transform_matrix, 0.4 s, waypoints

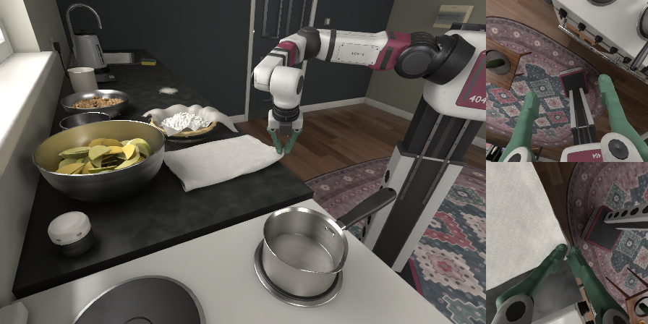R 240 -508 49, -28 3 -96, -18 98 8, 4. L 527 -21 306, 0 0 -100, 0 -100 0, 100. Camera 906 -442 398, -82 -23 -52, -30 95 5
right matrix: -0.942 -0.184 -0.280 0.240 -0.200 0.979 0.030 -0.508 0.269 0.084 -0.960 0.049; gripper: 0.004
left matrix: 1.000 0.000 0.000 0.527 0.000 -1.000 0.001 -0.021 0.000 -0.001 -1.000 0.306; gripper: 0.100

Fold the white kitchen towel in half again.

right matrix: -0.942 -0.157 -0.298 0.240 -0.192 0.977 0.094 -0.482 0.276 0.146 -0.950 0.055; gripper: 0.005
